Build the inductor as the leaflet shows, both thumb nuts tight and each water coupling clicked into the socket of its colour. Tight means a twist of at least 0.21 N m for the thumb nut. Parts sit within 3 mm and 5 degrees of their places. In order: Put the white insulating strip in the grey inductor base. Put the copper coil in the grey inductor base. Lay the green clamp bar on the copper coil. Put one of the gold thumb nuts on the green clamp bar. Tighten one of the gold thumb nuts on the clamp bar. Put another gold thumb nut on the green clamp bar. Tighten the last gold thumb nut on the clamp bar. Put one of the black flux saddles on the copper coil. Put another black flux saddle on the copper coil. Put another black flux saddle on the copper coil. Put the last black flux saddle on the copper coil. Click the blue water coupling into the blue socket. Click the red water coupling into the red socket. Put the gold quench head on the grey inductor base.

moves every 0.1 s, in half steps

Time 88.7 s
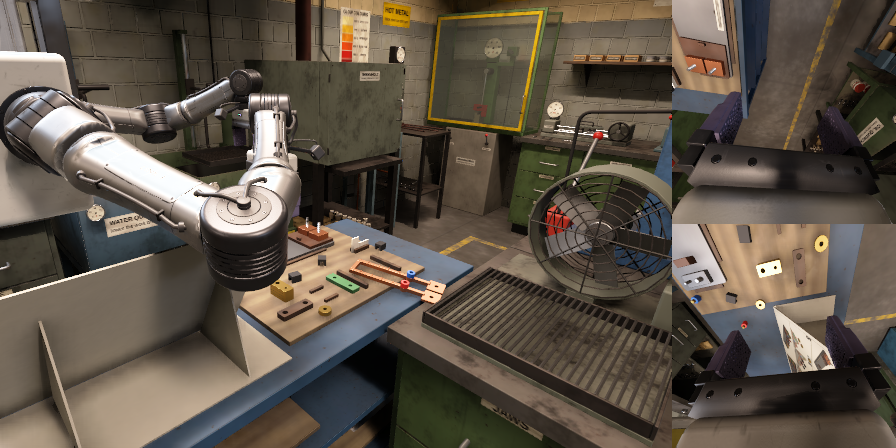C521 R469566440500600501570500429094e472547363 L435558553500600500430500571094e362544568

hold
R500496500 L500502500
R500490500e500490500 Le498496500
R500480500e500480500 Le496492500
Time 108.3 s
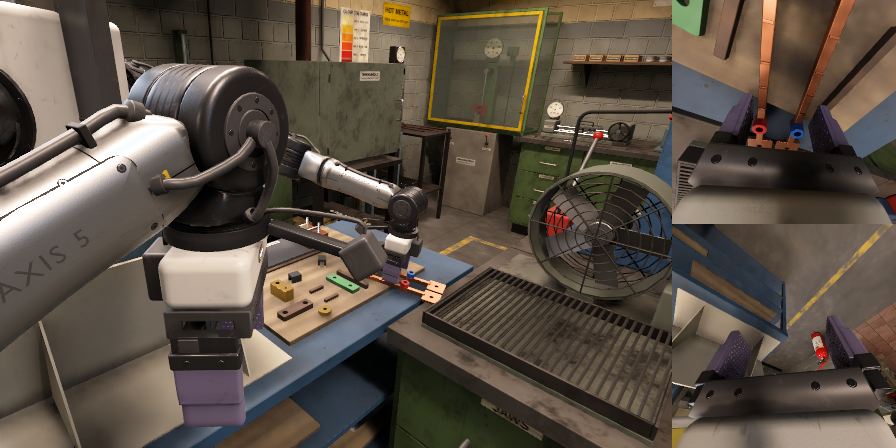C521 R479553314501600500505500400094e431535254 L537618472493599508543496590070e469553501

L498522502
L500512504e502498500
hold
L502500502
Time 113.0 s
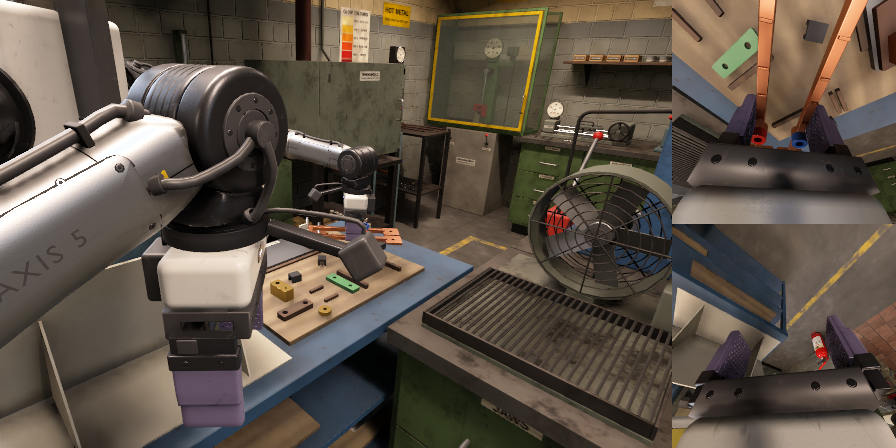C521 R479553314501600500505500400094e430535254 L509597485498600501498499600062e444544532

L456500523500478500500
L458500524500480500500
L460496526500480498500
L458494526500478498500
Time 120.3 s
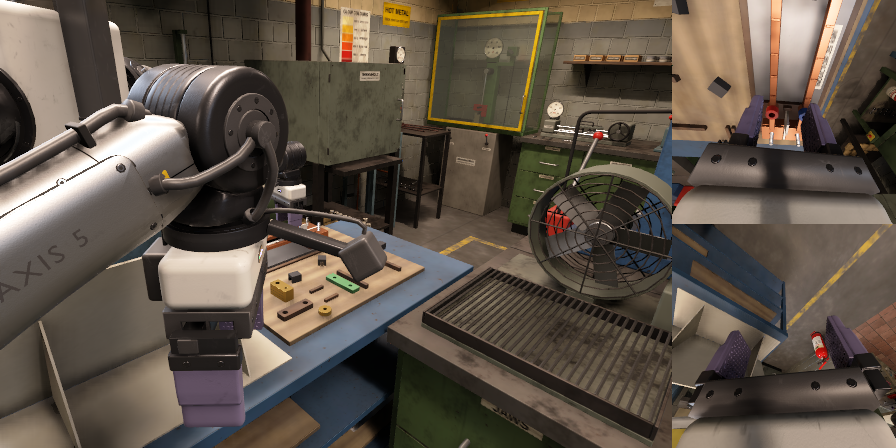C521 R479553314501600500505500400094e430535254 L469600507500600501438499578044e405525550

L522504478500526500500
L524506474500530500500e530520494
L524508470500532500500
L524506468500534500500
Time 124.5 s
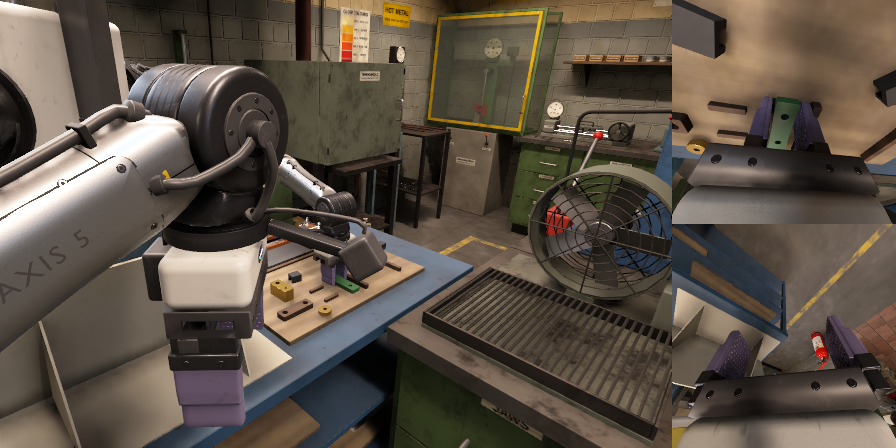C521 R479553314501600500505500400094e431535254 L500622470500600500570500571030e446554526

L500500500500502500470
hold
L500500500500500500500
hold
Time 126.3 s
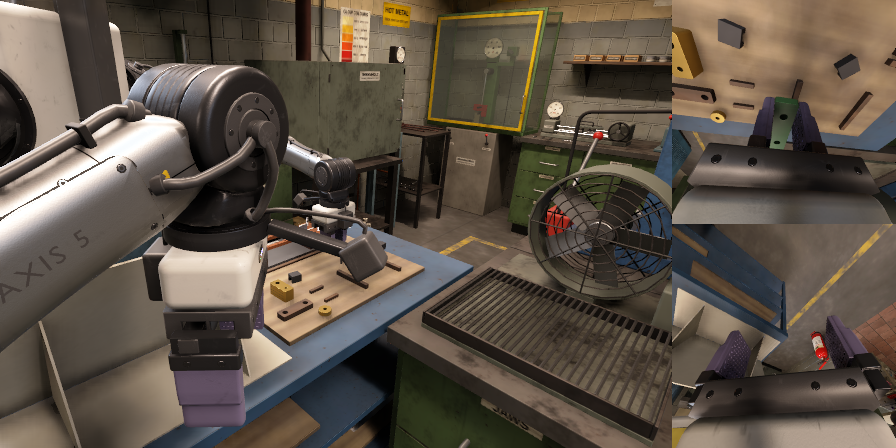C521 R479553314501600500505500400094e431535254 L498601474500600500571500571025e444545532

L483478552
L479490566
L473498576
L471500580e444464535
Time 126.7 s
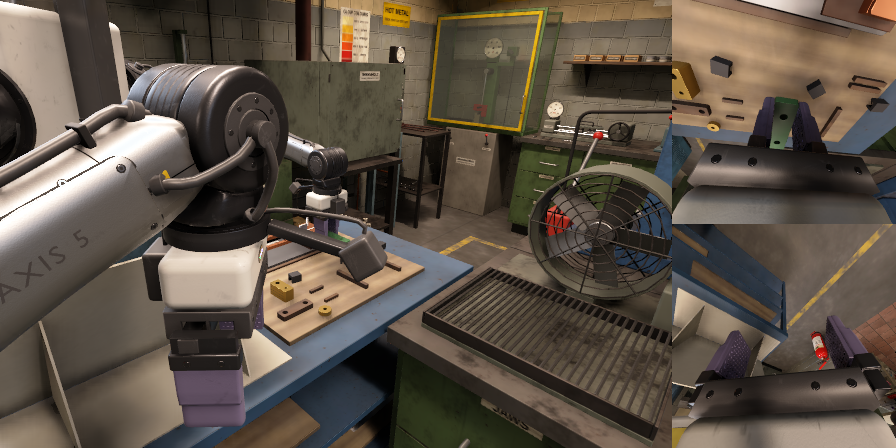C521 R479553314501600500505500400094e431535254 L494599489500600500571500571025e434540539

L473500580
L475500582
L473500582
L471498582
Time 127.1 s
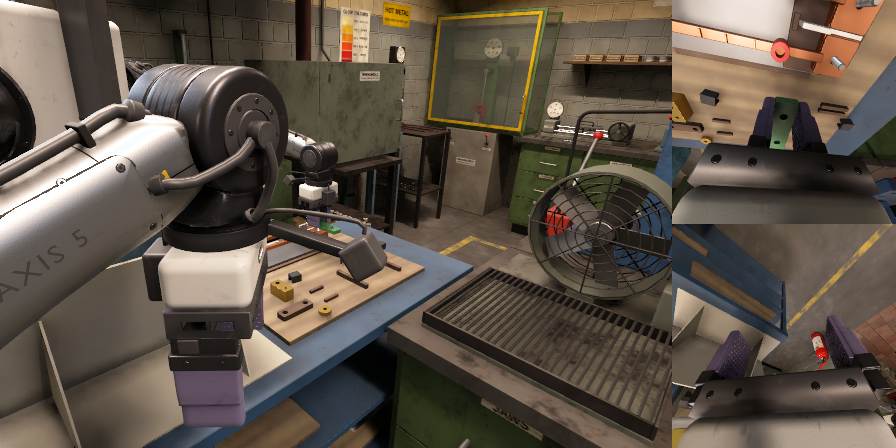C521 R479553314501600500505500400094e430534254 L488599506500600500571500571025e422532546

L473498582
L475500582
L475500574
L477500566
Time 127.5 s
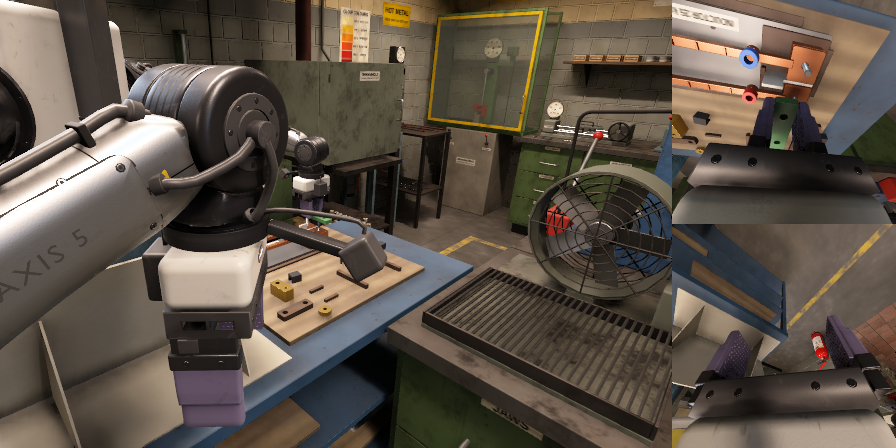C521 R479553314501600500505500400094e430534254 L482599523500600500571500571025e411526549

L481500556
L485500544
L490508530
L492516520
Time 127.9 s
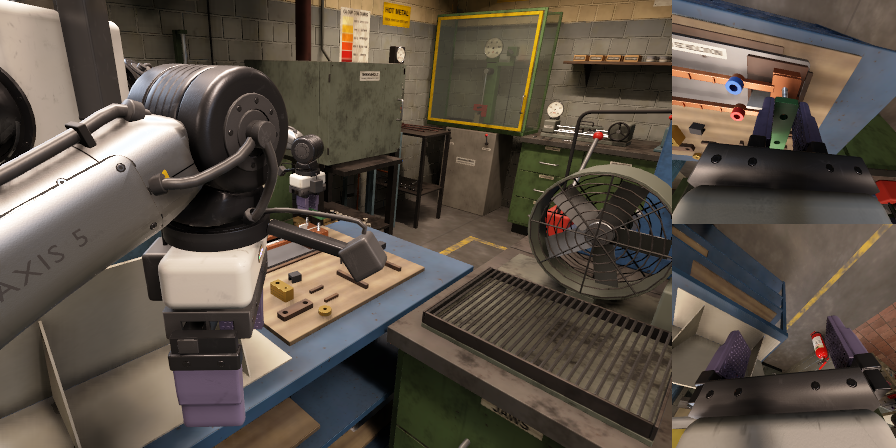C521 R479553314501600500505500400094e430534254 L479600532500600500571500571025e407523550

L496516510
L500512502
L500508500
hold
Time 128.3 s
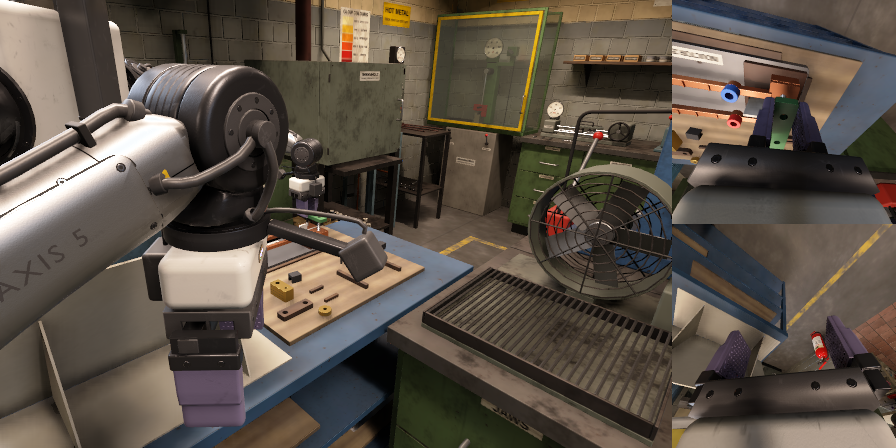C521 R479553314501600500505500400094e430534254 L479602533500600500571500571025e407524550

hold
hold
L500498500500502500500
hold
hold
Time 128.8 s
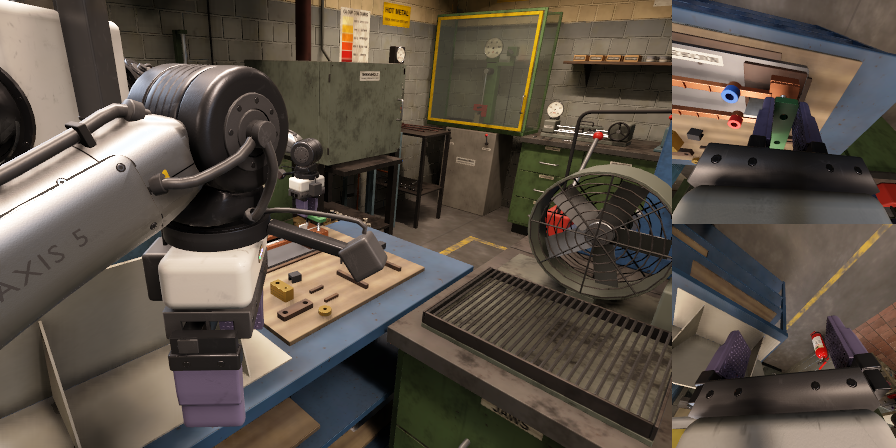C521 R479553314501600500505500400094e430534254 L479602533500600500571500570025e406523550

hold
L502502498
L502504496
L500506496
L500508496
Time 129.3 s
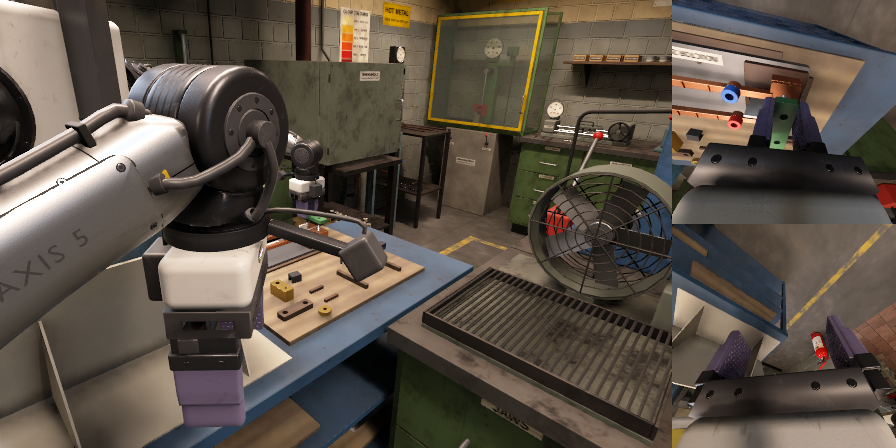C521 R479553314501600500505500400094e430534254 L479603532500600500571500570025e407524550

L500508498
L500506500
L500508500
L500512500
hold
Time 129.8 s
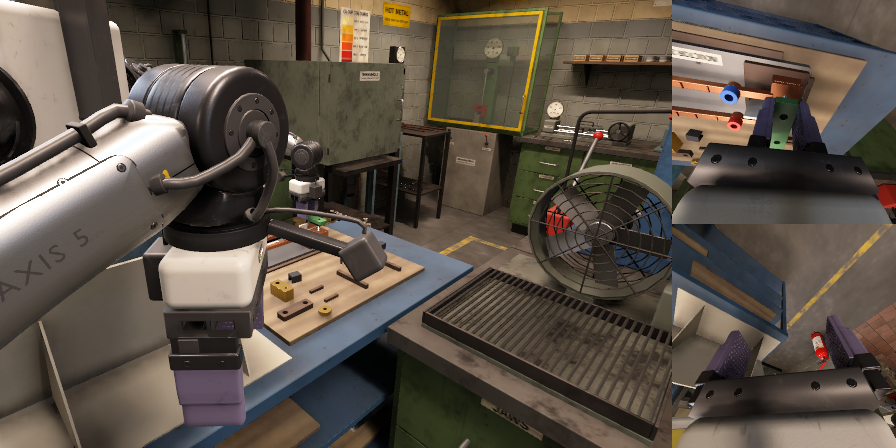C521 R479553314501600500505500400094e430534254 L479604532500600500571500570025e407524550

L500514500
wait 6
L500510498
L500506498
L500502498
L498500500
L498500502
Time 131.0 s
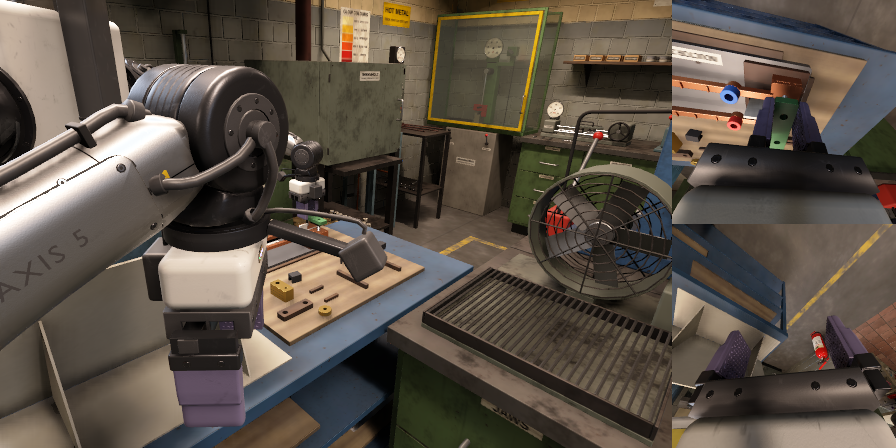C521 R479553314501600500505500400094e430535254 L479604532500600500571500570025e407524550

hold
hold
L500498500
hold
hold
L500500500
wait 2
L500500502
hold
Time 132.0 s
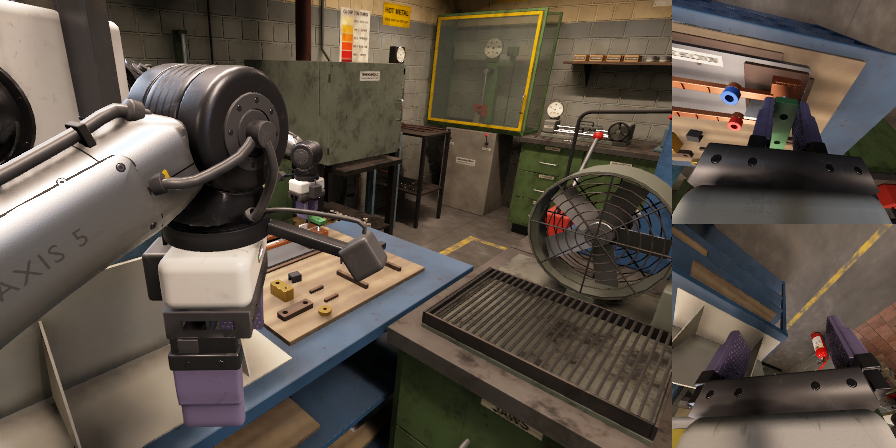C521 R479553314501600500505500400094e430534254 L479604532500600500571500570025e407524550

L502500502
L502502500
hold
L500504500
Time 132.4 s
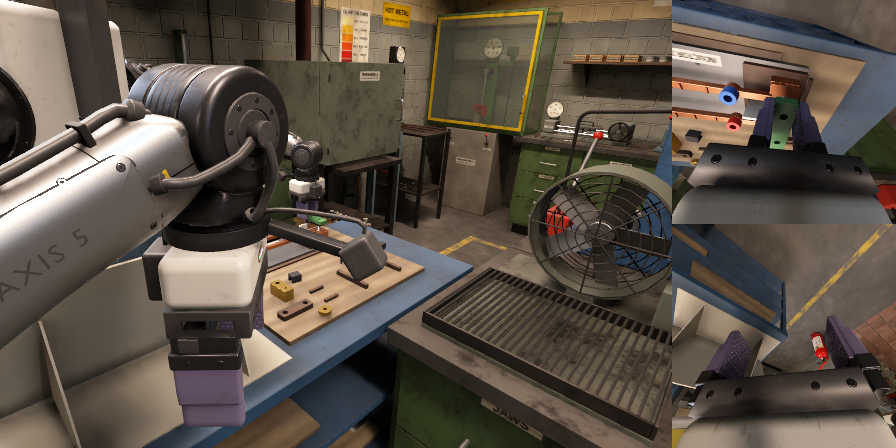C521 R479553314501600500505500400094e430534254 L479604533500600500571500570025e407524550

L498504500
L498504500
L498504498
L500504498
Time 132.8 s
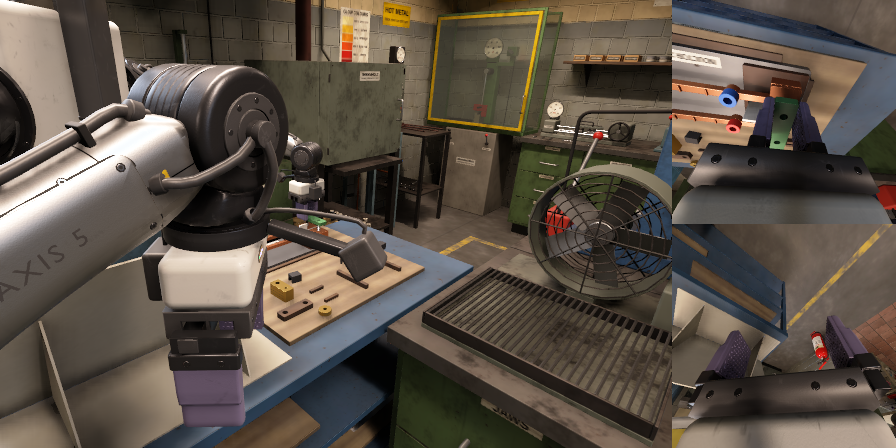C521 R479553314501600500505500400094e430534254 L479605532500600500571500570025e407525550

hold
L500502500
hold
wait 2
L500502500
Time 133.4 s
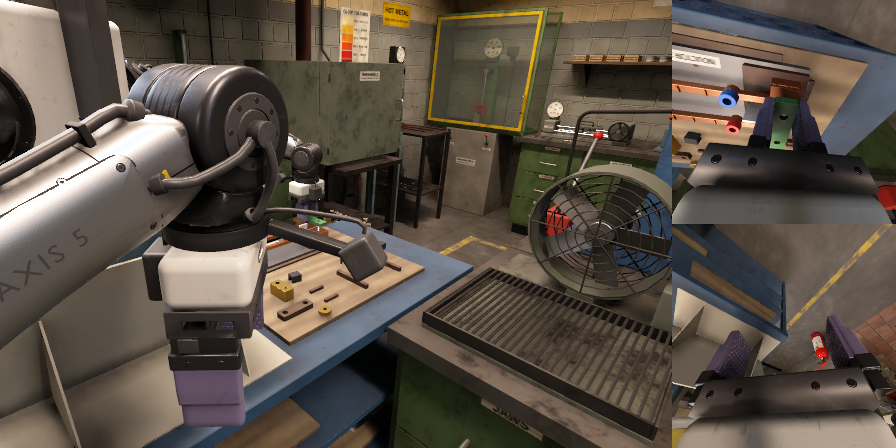C521 R479553314501600500505500400094e430534254 L479605532500600500571500570025e407525550

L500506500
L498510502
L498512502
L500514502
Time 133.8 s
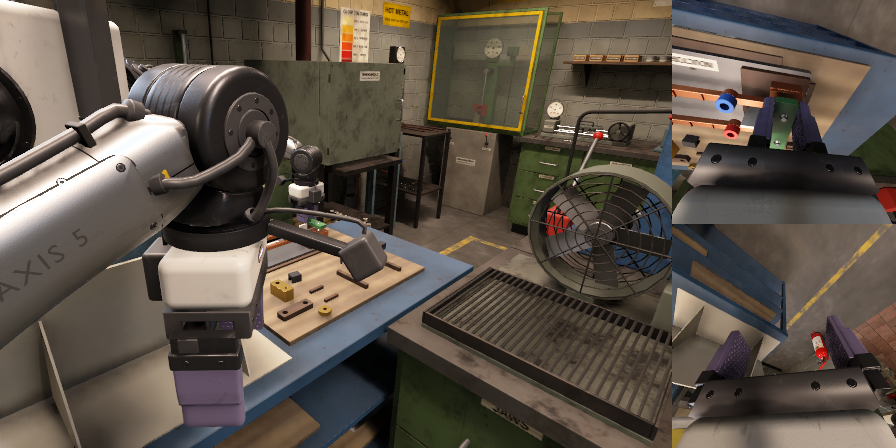C521 R479553314501600500505500400094e430534254 L479608533500600500571500570025e408525550

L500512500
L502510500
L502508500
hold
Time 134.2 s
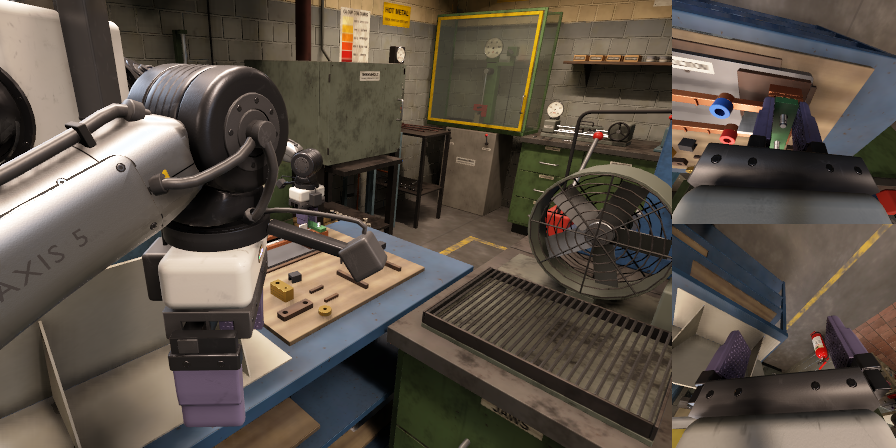C521 R479553314501600500505500400094e430534254 L479610533500600500571500570025e408527550

L500502500
hold
hold
L500500500500500500515
L500500500500500500510
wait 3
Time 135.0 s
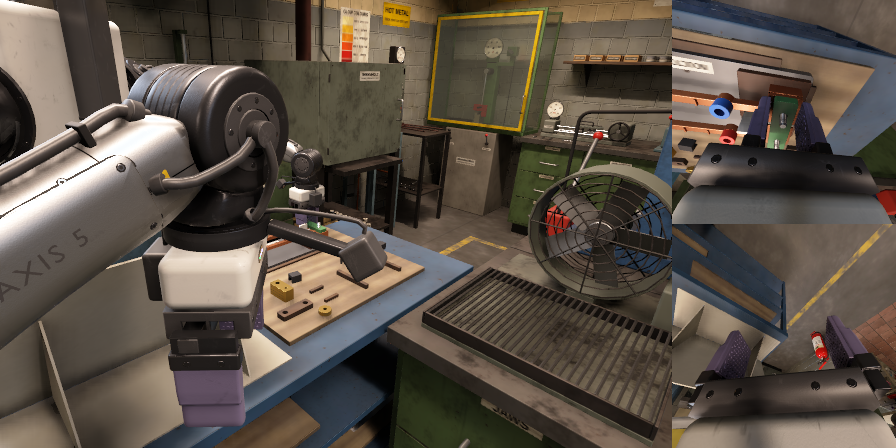C521 R479553314501600500505500400094e430534254 L479610533500600500571500570035e409527550

hold
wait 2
L502494500
L502486500
L500476500
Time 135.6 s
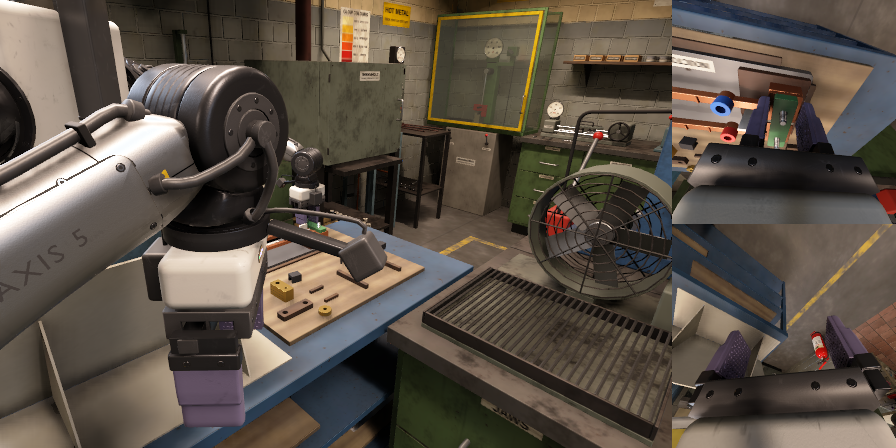C521 R479553314501600500505500400094e430534254 L479608533500600500571500570035e408526550

L500468500
L500460500500498500500
L502458496500496500503
L502468488500494500500
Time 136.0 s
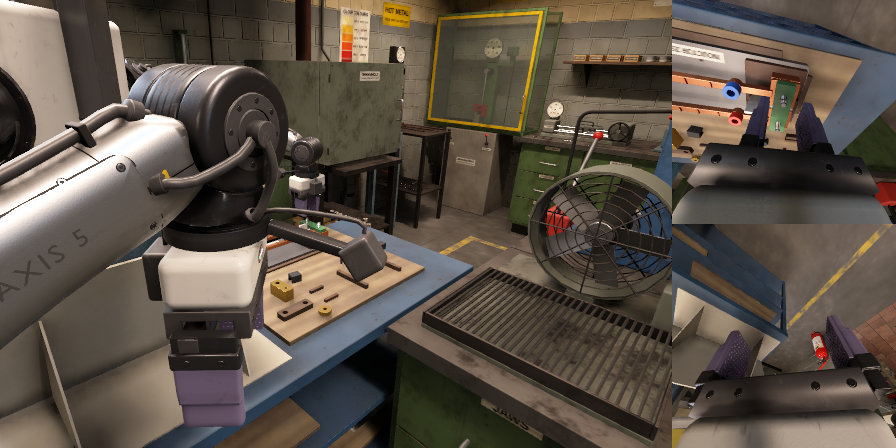C521 R479553314501600500505500400094e430534254 L479600532500600500570500571035e406523550

L504482478500490500500
L504494468500484500500
L506500458500482500500
L511504450500478500500
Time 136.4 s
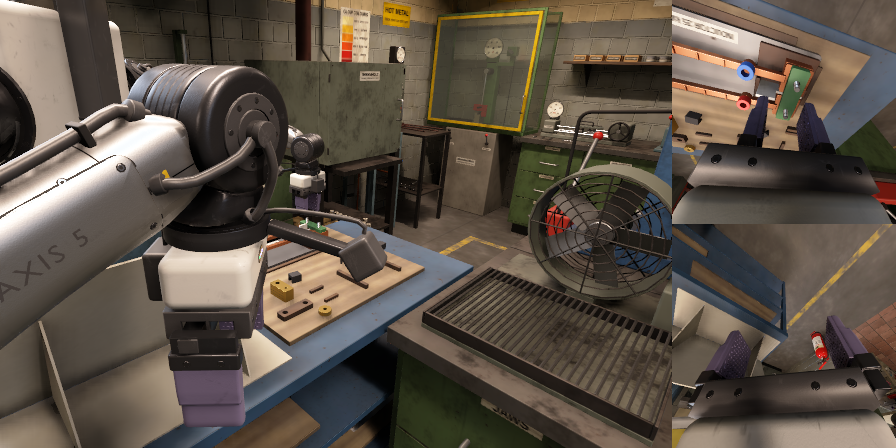C521 R479553314501600500505500400094e430534254 L480598526501600500562500578038e408524550

L513506444500474500500
L511506440500470500500
L509504438500468500500e530516492
L509504436500468500500
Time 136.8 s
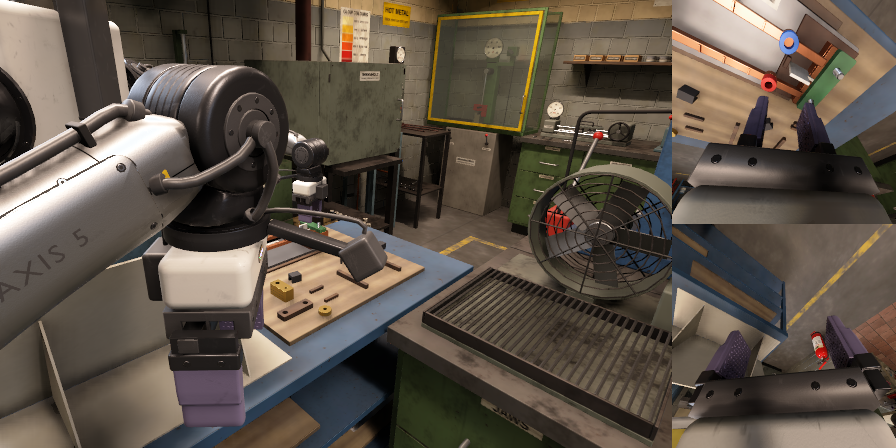C521 R479553314501600500505500400094e430535254 L482599513500600500544499590038e414528549

L511502434498470500500
L511504434498470500500
L511504434500468500500
L511504436500468500500
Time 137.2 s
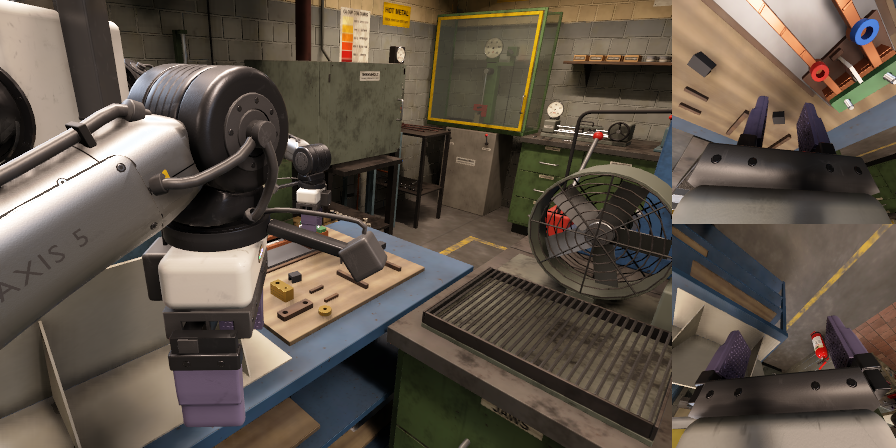C521 R479553314501600500505500400094e430535254 L485600498500600500521500598038e421534546

L513504436500470500500
L513504434500470500500
L511504434500468500500e544524477
L509506436500468500500
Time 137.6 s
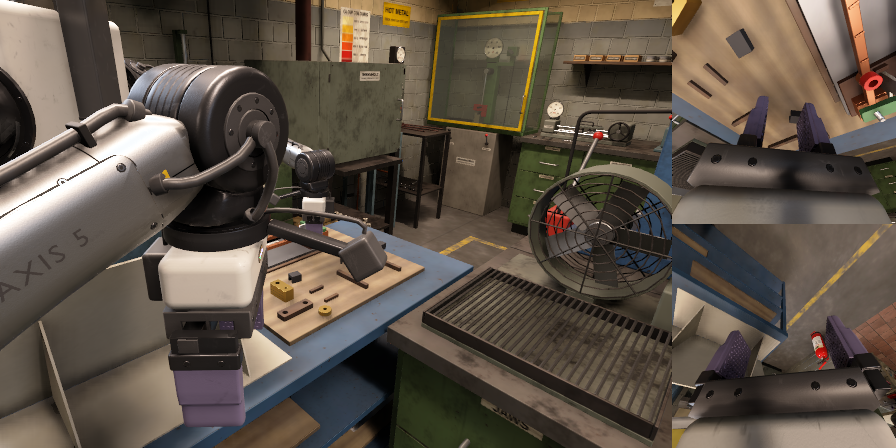C521 R479553314501600500505500400094e430535254 L487601484500600500498500600038e430540541

L509506440500470500500
L507506438498470500500
L505506438500468500500
L509506436500468500500
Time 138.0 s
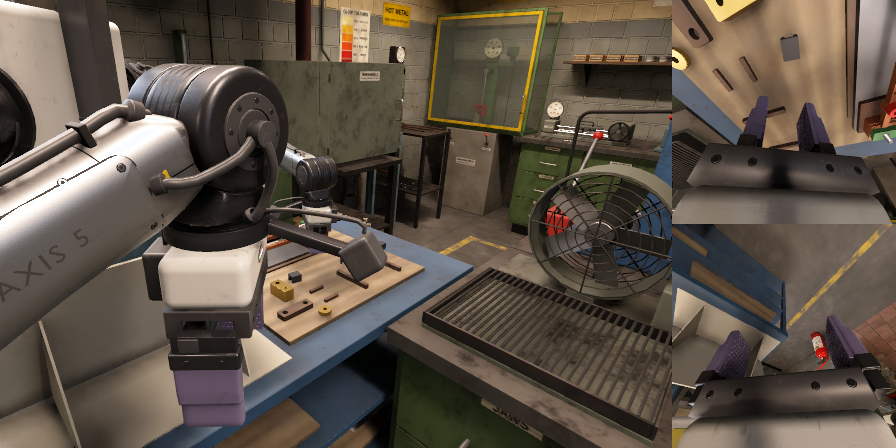C521 R479553314501600500505500400094e430535254 L489602470500600501474499597038e439547534

L513506434500468500500
L515506434500468500500
L515504434500470500500
L515506432500470500500
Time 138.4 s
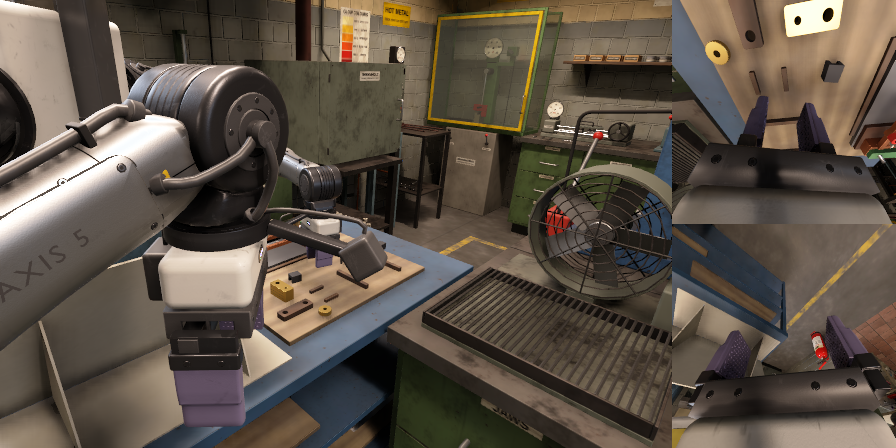C521 R479553314501600500505500400094e430535254 L491603456500600501452499588038e448554524

L515508434500470500500e539524452
L511508436498470500500
L509506438500472498500
L509506446500474498500
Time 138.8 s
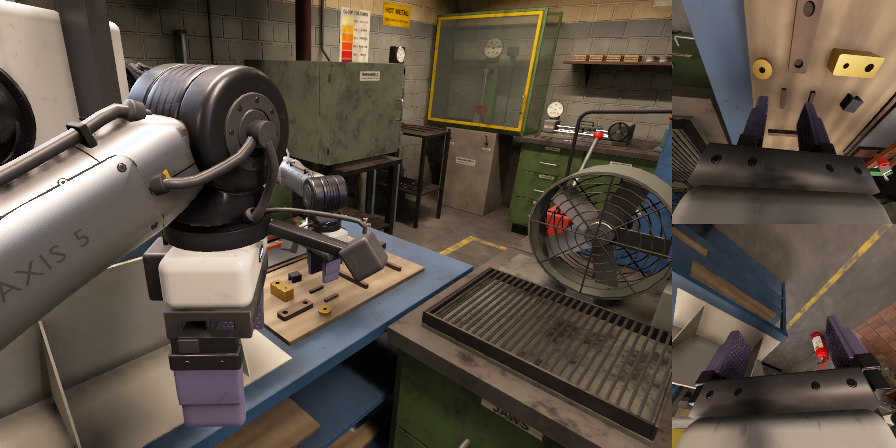C521 R479553314501600500505500400094e430535254 L494605442500600501433500575038e455560514

L509508456500478500500
L506518470500484500500
L504528478500490500500
L500536486500494500500
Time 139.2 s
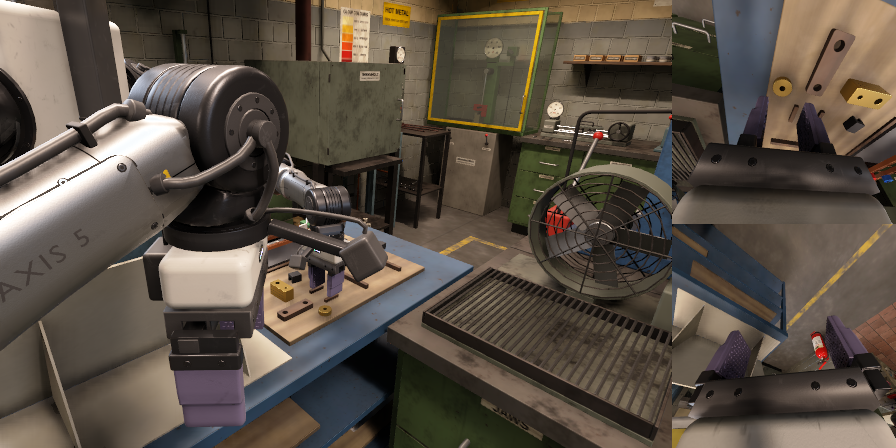C521 R479553314501600500505500400094e430535254 L496609434500600501424499565038e458564506

L500536490
L500534496500498500500
L500530498
L500522500
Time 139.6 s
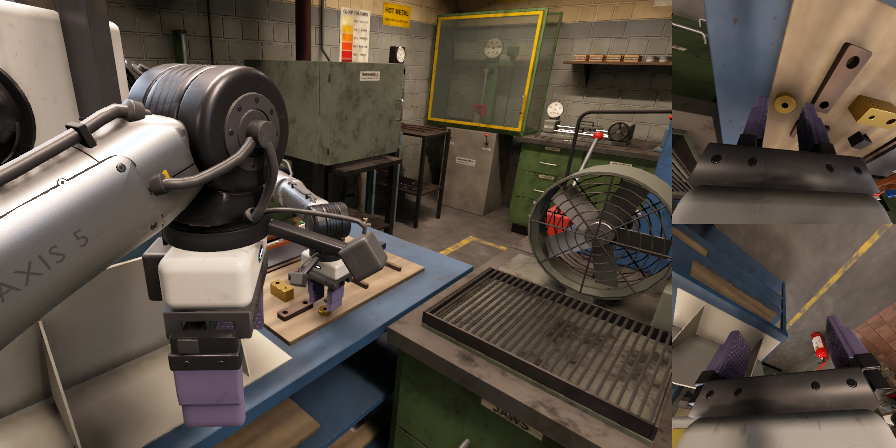C521 R479553314501600500505500400094e430535254 L496616433500600501423499564038e456567504

L500514500
L500508500
hold
hold
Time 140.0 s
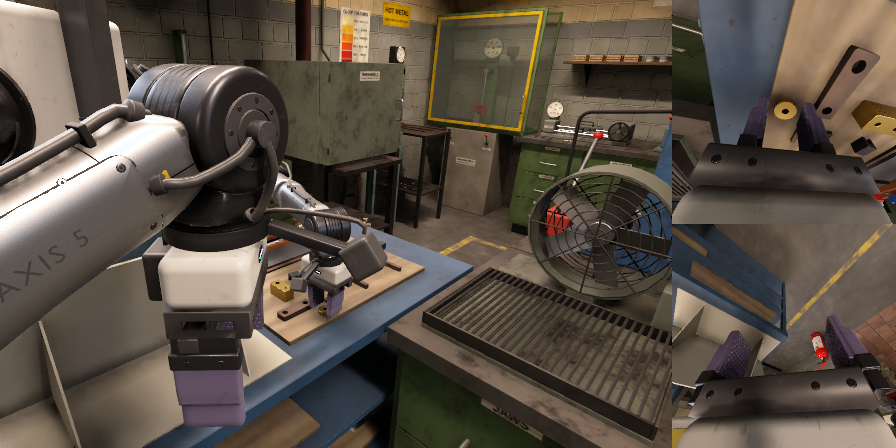C521 R479553314501600500505500400094e430535254 L496618433500600501423499564038e456568504

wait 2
L500502500
L500506502
L498510502
L498512502
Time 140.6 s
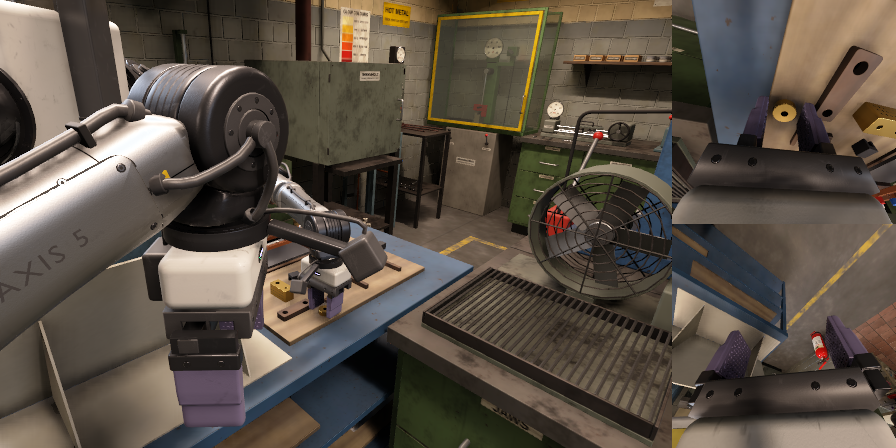C521 R479553314501600500505500400094e430535254 L495620433500600501423499564038e456569504

L500512502
L500508500e502498502
hold
L500500500
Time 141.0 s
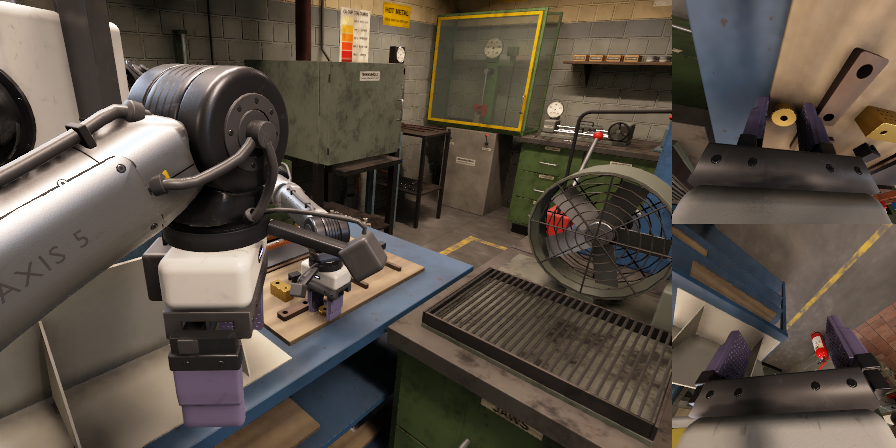C521 R479553314501600500505500400094e430535254 L495621433500600501423499564038e456569504

hold
L500500500500500500462
hold
hold
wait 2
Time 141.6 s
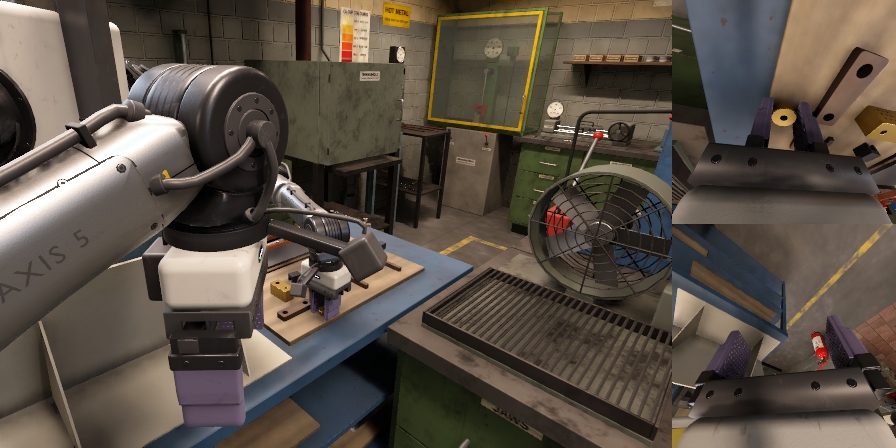C521 R479553314501600500505500400094e430535254 L495621433500600501423499564028e456569504

hold
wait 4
L500496500
L500488500
L500476500
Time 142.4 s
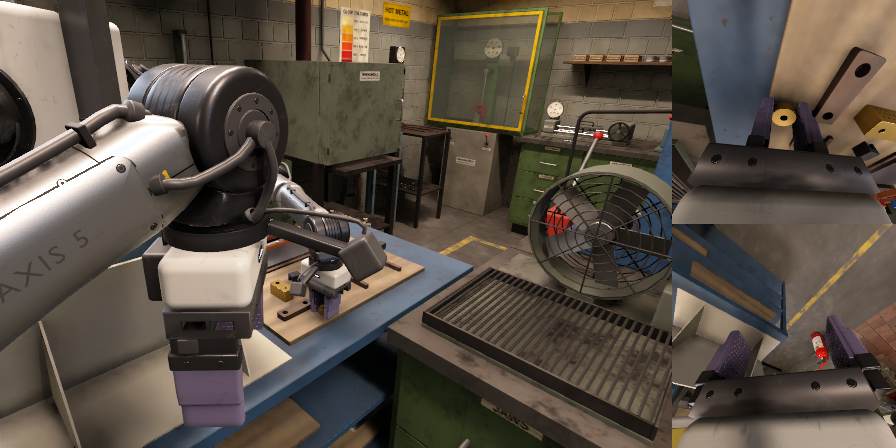C521 R479553314501600500505500400094e430535254 L495620433500600501423499564027e456568504

L502466500
L502452498
L500442498
L500442506500496500500
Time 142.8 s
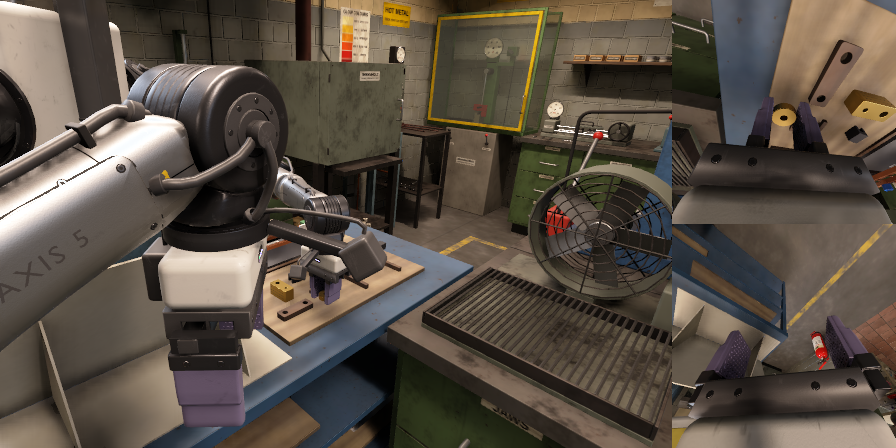C521 R479553314501600500505500400094e430535254 L495610433500600501423500564027e458565505

L498446514500494500500
L496456524500490500500
L496466532500484500500e492478530
L493480544500478500500
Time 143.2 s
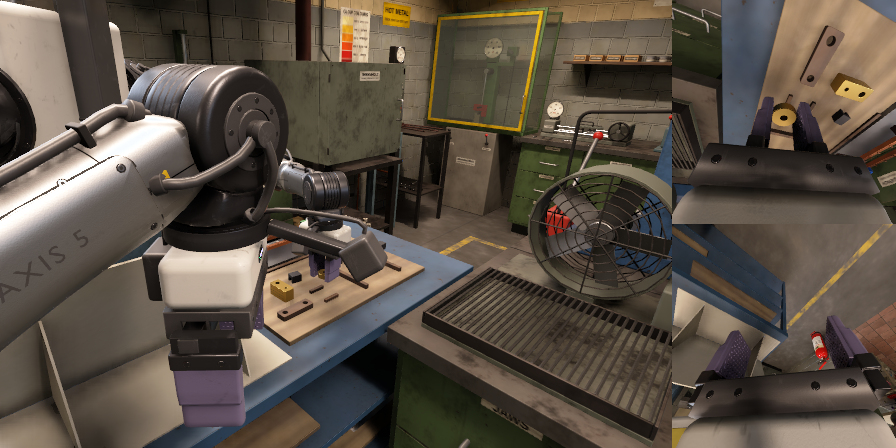C521 R479553314501600500505500400094e430535254 L495600438501600501418500557027e457561510

L493488554500476500500
L495492562500472502500
L495492564500470502500
L495494562500468500500
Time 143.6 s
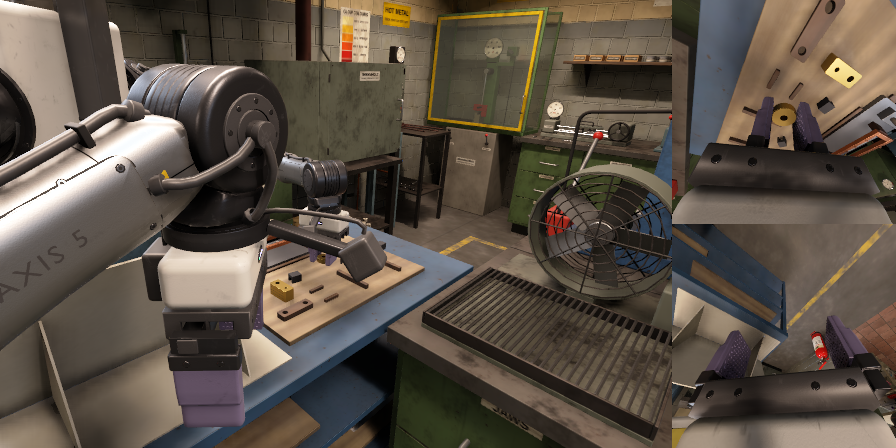C521 R479553314501600500505500400094e430535254 L494598450500600500408500539027e450558520

L495498562500468500500
L493498562500468500500
L491496562500468500500
L491494562500470500500
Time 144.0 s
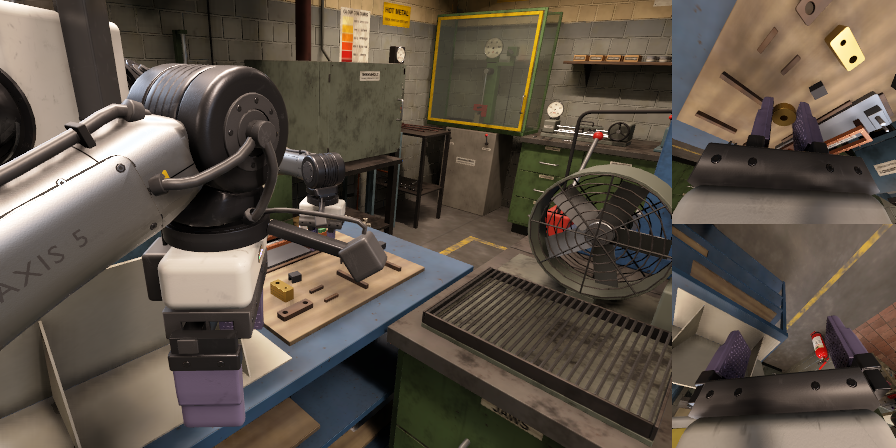C521 R479553314501600500505500400094e430535254 L492597464500600500401500516027e441555528

L495494564502470500500
L497496564502468500500
L497498564500468500500e464472534
L497496562500468500500
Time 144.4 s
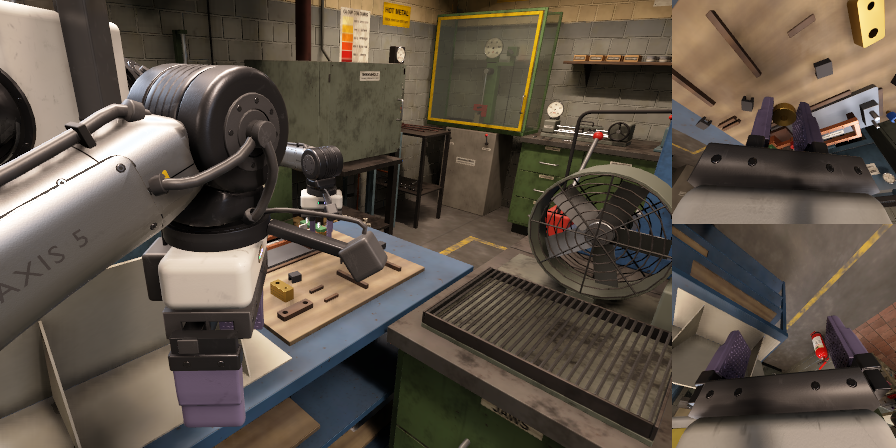C521 R479553314501600500505500400094e430535254 L492596478500600500400500492027e433550535

L497494564500468500500
L493492562500468500500
L491492564500468500500
L495492564500470500500
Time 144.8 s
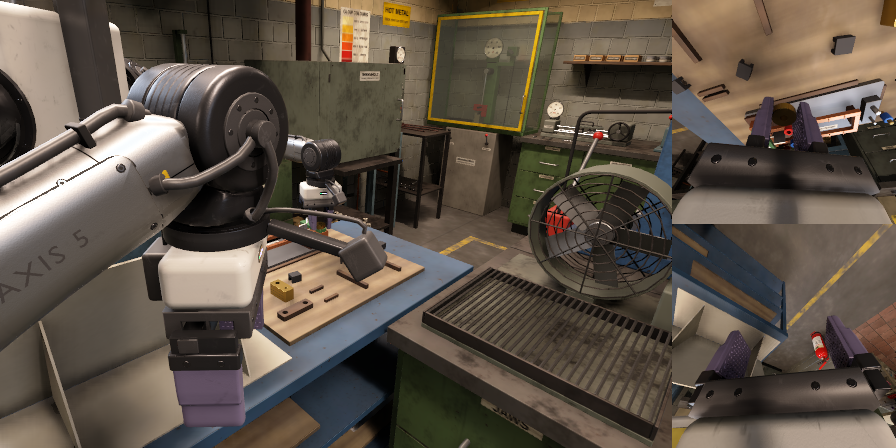C521 R479553314501600500505500400094e431535254 L491595492500600500405500468027e425544541

L497492562500470500500
L497492562502468500500
L495494564502468500500
L493494564500470500500
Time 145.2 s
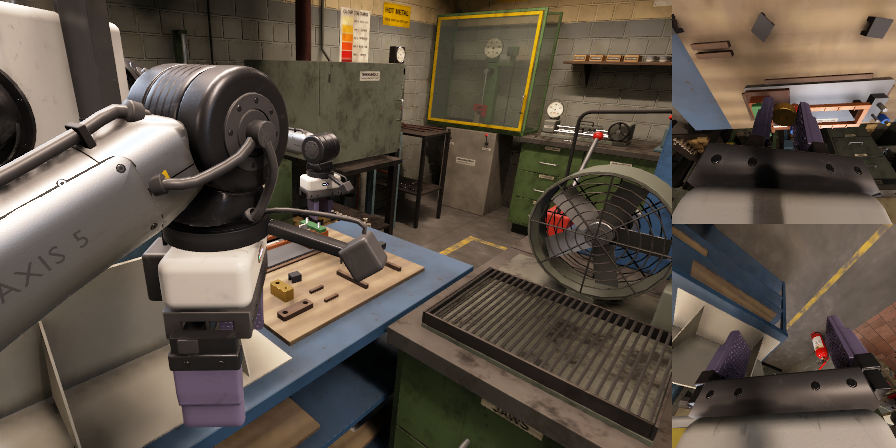C521 R479553314501600500505500400094e430535254 L490593506499600501415500447027e419539545

L491494562500470500500
L493494556500474498500
L495496546500478498500
L498500538500480500500
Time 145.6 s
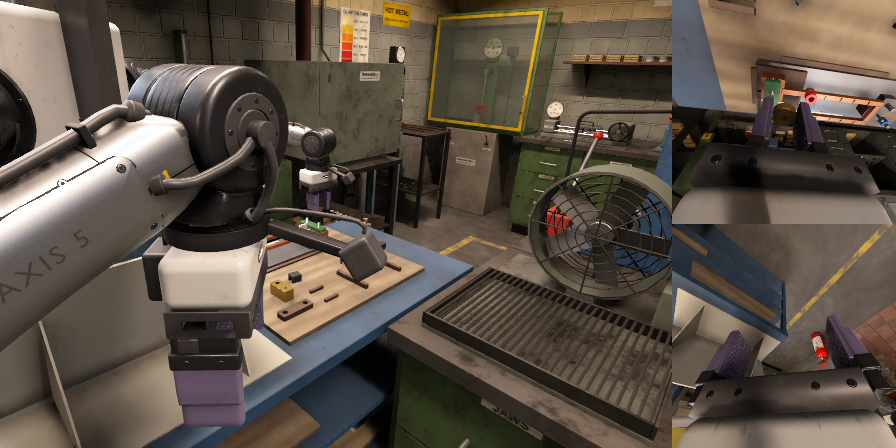C521 R479553314501600500505500400094e431535254 L489592518500600500428500431027e413534548

L500506530500484500500
L502516520500490500500
L502524514500494500500
L502526506
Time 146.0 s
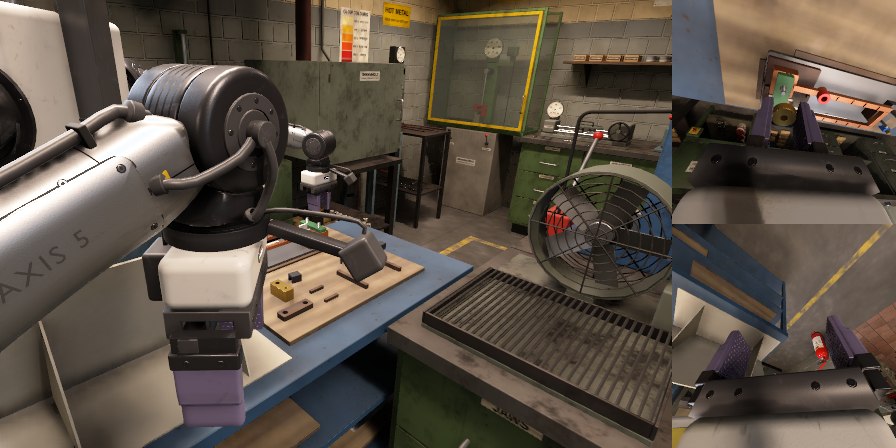C521 R479553314501600500505500400094e431535254 L489595523500600500434500425027e412534548

L502524502
L500518500
L500514500
L500508502
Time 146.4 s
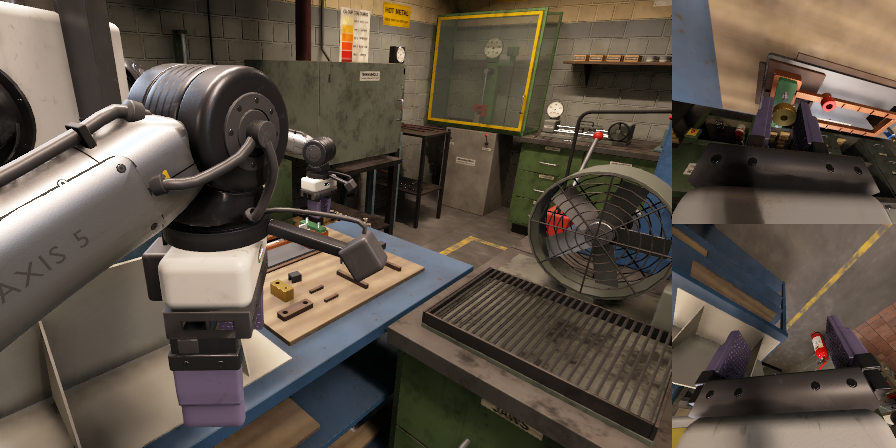C521 R479553314501600500505500400094e431535254 L489600523500600500434500425027e413535547

hold
hold
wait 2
L498502498
L498504498
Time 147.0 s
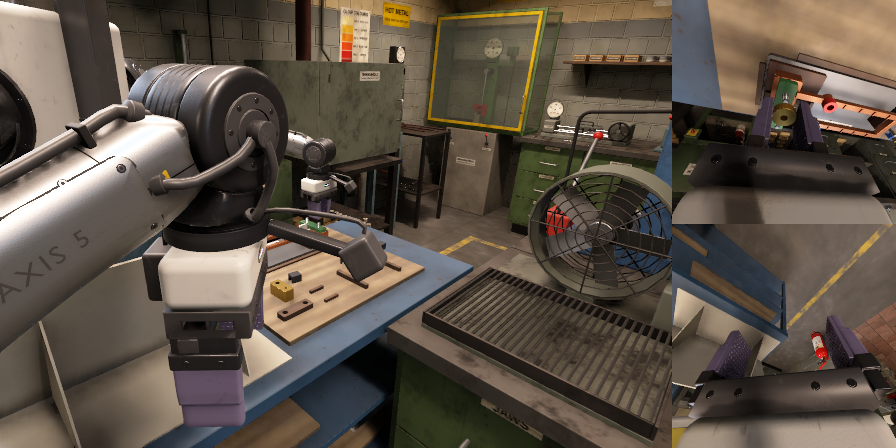C521 R479553314501600500505500400094e431535254 L489600523500600500434500425027e412536547

L498506496
L500508496
L500510496
L500510498
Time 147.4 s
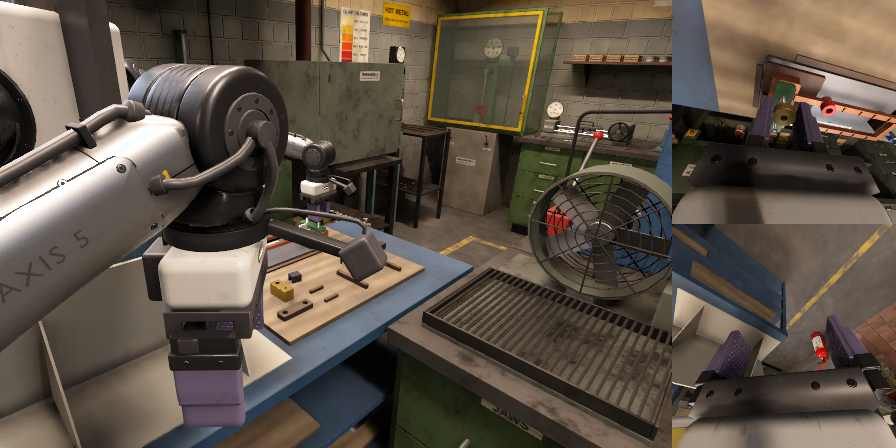C521 R479553314501600500505500400094e431535254 L489602522500600500434500425027e413536547

L502508500
L502506500
L502506500
L500506500
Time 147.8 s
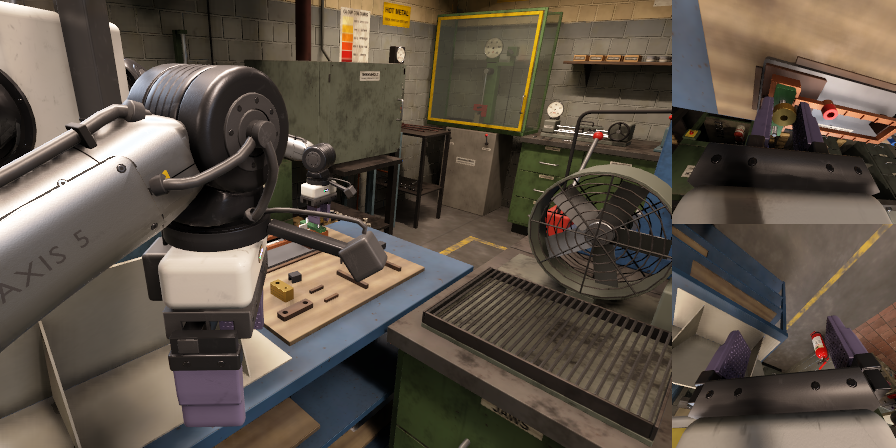C521 R479553314501600500505500400094e431535254 L489604522500600500434500425027e413537547

hold
hold
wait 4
L500502498
L500506500
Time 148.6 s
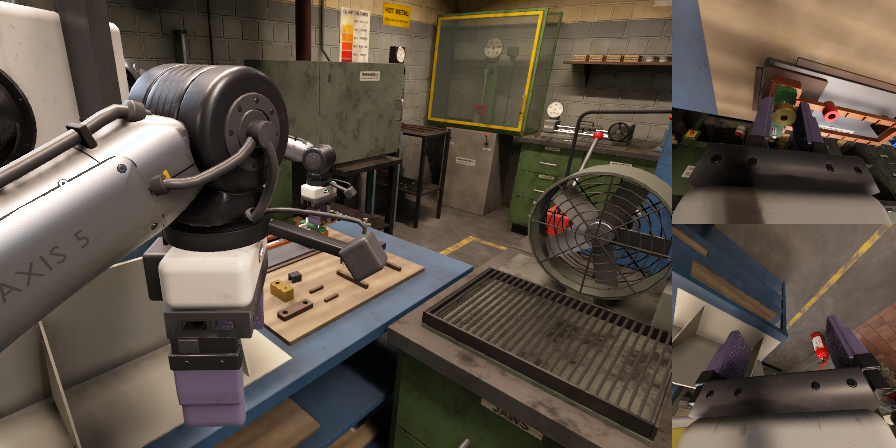C521 R479553314501600500505500400094e431535254 L489604522500600500434500425027e413538547

L498506500
L498504500
L498504498
hold
